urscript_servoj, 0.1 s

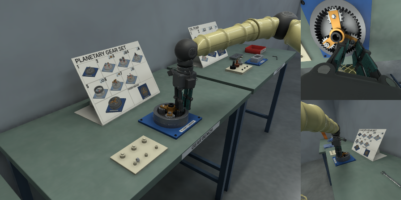R joints 113 43 70 110 105 82 90, 694 -143 80, 0 0 -100, -46 -89 1, 22. Torso joints 538. Base. Camera 292 634 530, 53 -72 -44, -81 -59 0
servoj([1.9764, 0.7466, 1.2304, 1.9159, 1.8327, 1.4270, 1.5745])
rq_move(206)
set_torso([0.538])
set_base([0.000, 0.000, 0.0000])

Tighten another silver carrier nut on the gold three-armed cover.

servoj([1.9544, 0.7722, 1.2628, 1.9355, 1.8144, 1.4512, 1.1625])
rq_move(193)
set_torso([0.537])
set_base([0.000, 0.000, 0.0007])
